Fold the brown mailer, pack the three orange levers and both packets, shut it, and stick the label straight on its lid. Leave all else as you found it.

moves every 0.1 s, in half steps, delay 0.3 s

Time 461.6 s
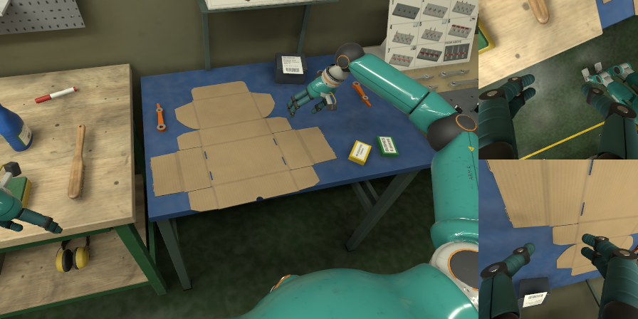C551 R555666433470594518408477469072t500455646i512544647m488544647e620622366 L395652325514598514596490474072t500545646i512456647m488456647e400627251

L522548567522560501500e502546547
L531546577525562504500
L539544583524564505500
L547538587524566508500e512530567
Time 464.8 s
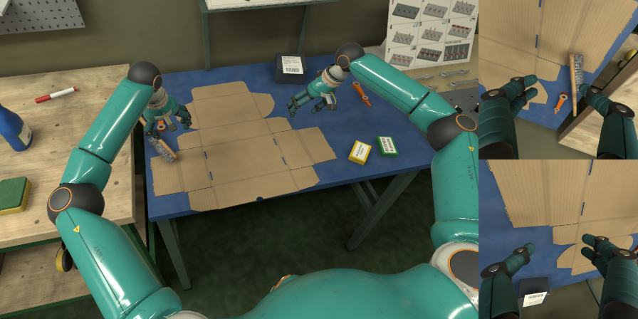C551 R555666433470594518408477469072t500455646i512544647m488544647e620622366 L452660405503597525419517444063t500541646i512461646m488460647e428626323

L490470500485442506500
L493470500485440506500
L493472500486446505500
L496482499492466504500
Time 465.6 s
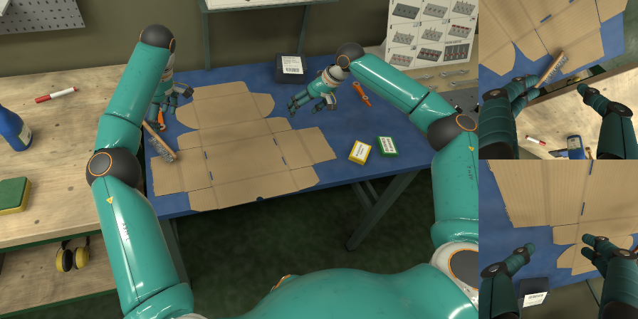C551 R555666433470594518408477469072t500455646i512544647m488544647e620622366 L448650404487599503475500403059t500538646i512462646m488462647e444616333

L499500502500500500500 B504504500
B511510500
B519518500
L495506504 B526524499
R496502502 B531529499
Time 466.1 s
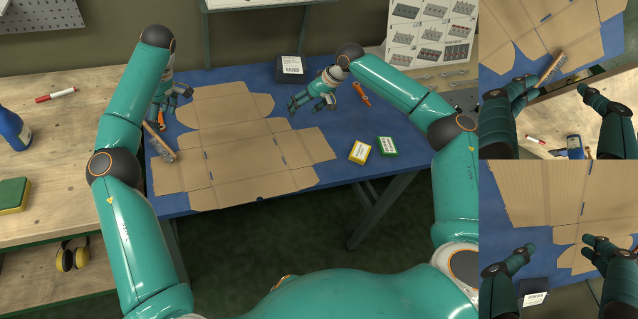C551 R555666433470594518408476469072t500455646i512544647m488544647e618622367 L448649405487599504474500403059t500538646i512462646m488462647e442615334

B534532499
B536534499
B536533499
B533531500
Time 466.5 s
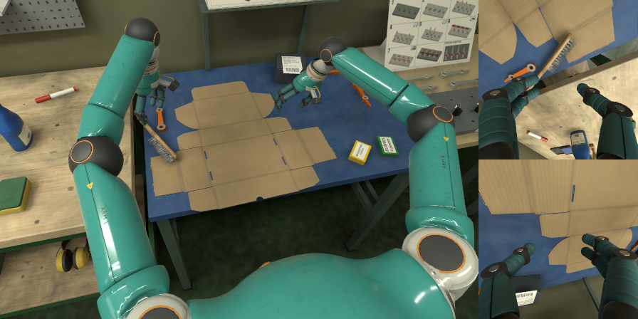C551 R543666441470594518408477469072t500455646i512544647m488544647e608622374 L436650413487599504474500403059t500538646i512462646m488462647e432616341

B529527500
B524522499
B517516499
B509509500
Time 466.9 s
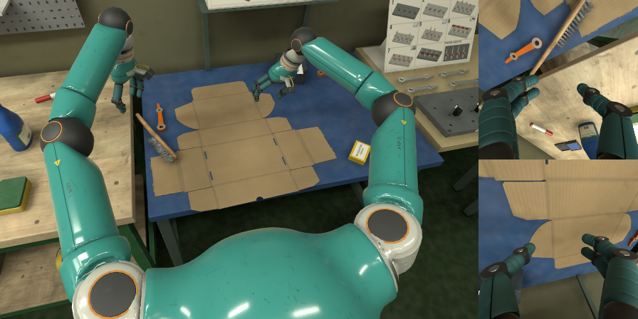C551 R524667454470594518408477469072t500455646i512544647m488544647e588622387 L417650426487599503474500403059t500538646i512462646m488462647e412616355

hold
hold
hold
hold
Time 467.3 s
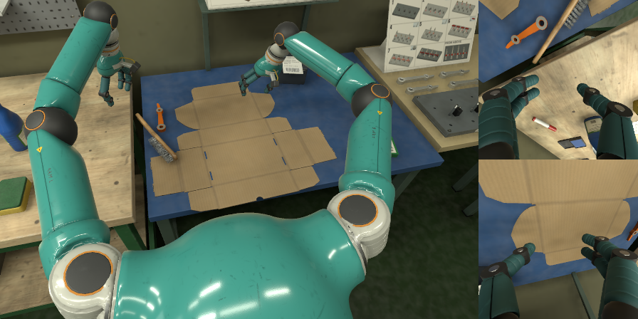C551 R517667459471594518408477469072t500455646i512544647m488544647e582622391 L410650431487599503474500403059t500538646i512462646m488462647e406616359

hold
hold
hold
L512518501501514506500t500497500i500503500m500504500
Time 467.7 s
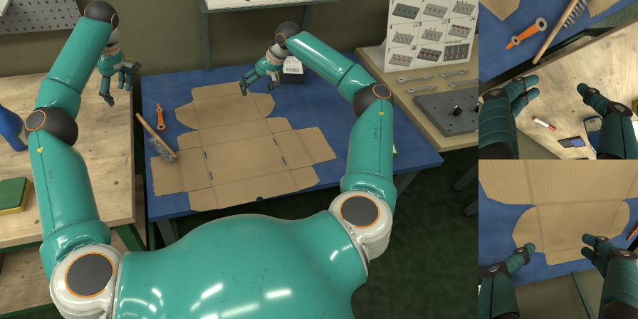C551 R518666458470594518408477469072t500455646i512544647m488544647e583622391 L411650430487599504474500403059t500538646i512462646m488462647e406616359

L522536504504526511500t500488500i500512500m500512500
L525546507505532514500m500512500
L525544507505532514500t500488500i500512500m500512500
L526544505505532514500t500497499i500502500m500503499
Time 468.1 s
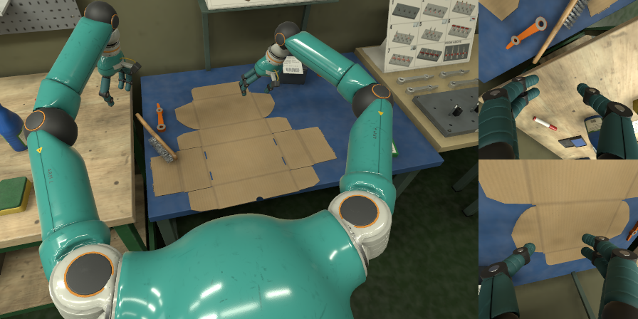C551 R518666458470594518408477469072t500455646i512544647m488544647e583622391 L412651430486599504470500405058t500538646i512462646m488463647e406616359

L526544505503532512500t500488496i500508498m500509497
L526544505503532512500t500499500i500501500m500501500
L526544505506534512500t500490497i500508498m500508498
L525544507506534512500t500502502i500501501m500500501
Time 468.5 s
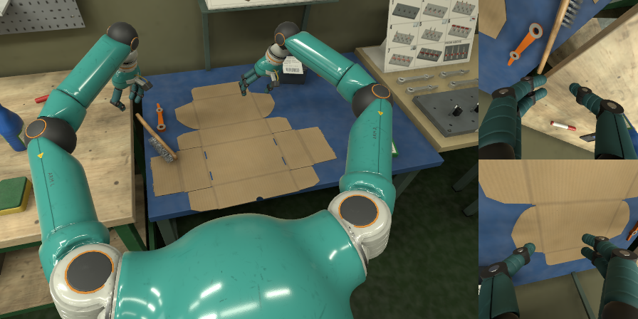C551 R518666458470594518408477469072t500455646i512544647m488544647e583622391 L417662432477596513446498416034t500526645i512474646m488475647e403624358

L522542504503530512500t500495499i500504499m500504499
L516526502502518507500t500488496i500510497m500510497
Lt500503501i500500501m500499501
Lt500506502
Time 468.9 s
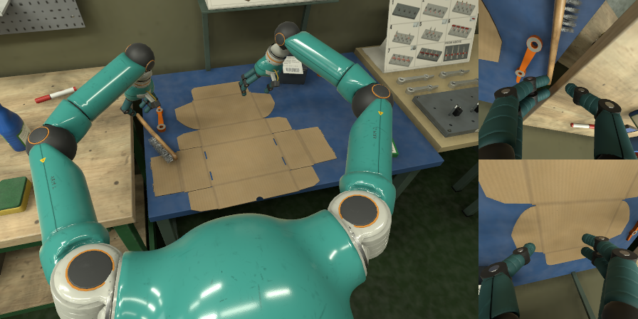C551 R518666458470594518408477469072t500455646i512544647m488544647e583622391 L422670433472594522429495429021t500519643i512480645m488480645e402628358

hold
L499504502i500497501
L500520503
L505538504
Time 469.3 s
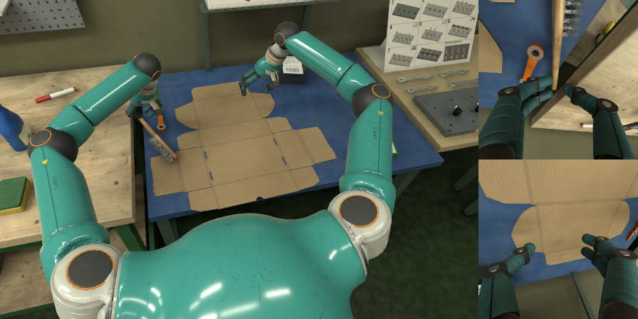C551 R518666458470594518408477469072t500455646i512544647m488544647e583622391 L424673434471593525424494435019t500518644i512482646m488482646e401629358

L505544504
L503542502
L502536501e500510500
L502528501
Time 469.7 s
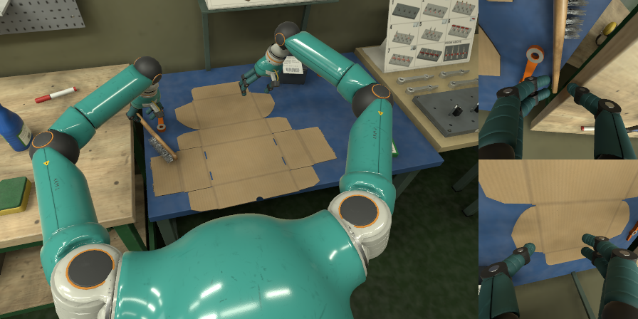C551 R518666458470594518408477469072t500455646i512544647m488544647e583622391 L424678434471593525424494435026t500522645i512479647m488479646e402632358

L500524500
L500524500
L500516500
hold
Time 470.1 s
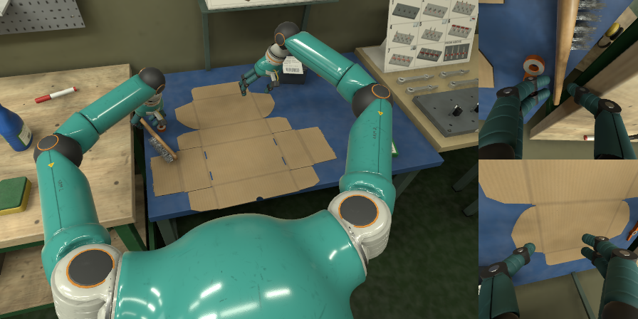C551 R518666458470594518408477469072t500455646i512544647m488544647e583622391 L425685435471593525424494435026t500522645i512479647m488479646e402634358

L500504500
Li500498501
Lt500496500i500503501m500504500
L500502500m500505500
L500498500t500496500i500504500
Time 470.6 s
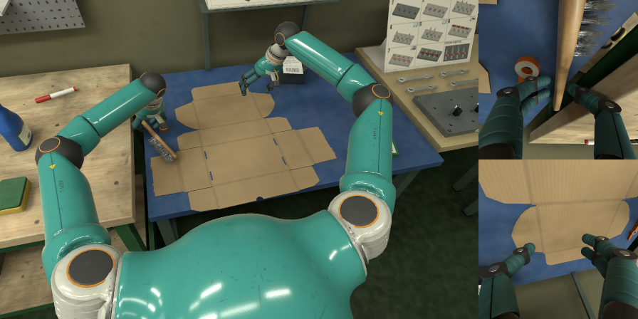C551 R518666458470594518408477469072t500455646i512544647m488544647e583622391 L425688435471593525424494435025t500522645i512480646m488479646e402636358

Lt500496500i500505500m500505500
L498500499t500496500i500505500m500505500
Lt500495500i500505500m500505500
Lt500495500i500505500m500505500
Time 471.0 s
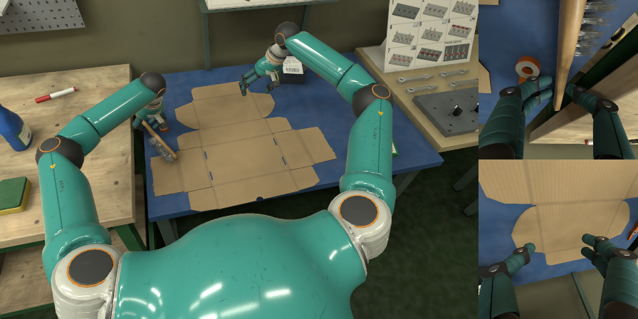C551 R518667458470594518408477469072t500455646i512544647m488544647e583622391 L425688435472593525424494435018t500518645i512483647m488484646e402636358

Lt500499500i500501500m500501500
Lt500491496i500507497m500507497
Lt500481490i500515493m500514493
L500498500t500474486i500520490m500520490
L500490500t500476487
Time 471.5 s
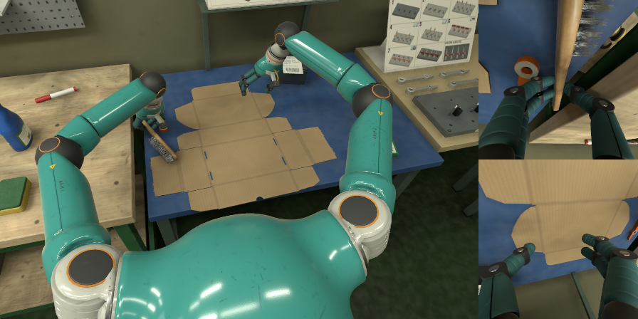C551 R518666458470594518408477469072t500455646i512544647m488544647e583622391 L425688434471593525424494435011t500515646i512487647m488487647e402636358

L500478500i500520491
L500466500
L500456500
L500446500
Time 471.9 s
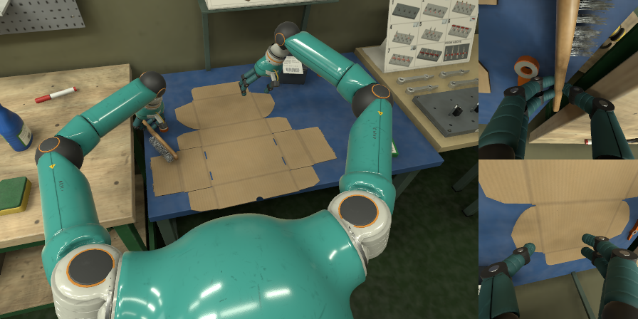C551 R518666458470594518408477469072t500455646i512544647m488544647e583622391 L425687434471593525424494435007t500513644i512488646m488489646e402636358

L500442500
L501442498
L501446498
L500466500
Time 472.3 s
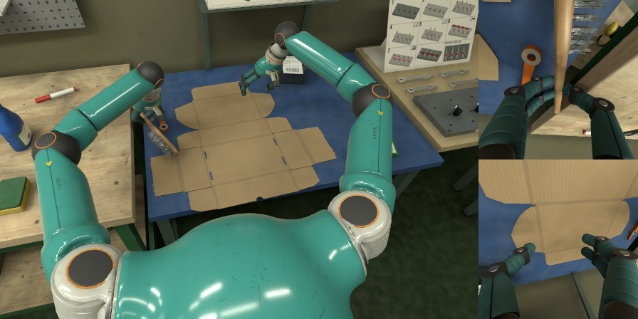C551 R518666458470594518408477469072t500455646i512544647m488544647e583622391 L425678435471592525424494435007t500513644i512488647m488489646e402631358

hold
L500500500
hold
R498498496t500503500i500496500m500496500 L503498500
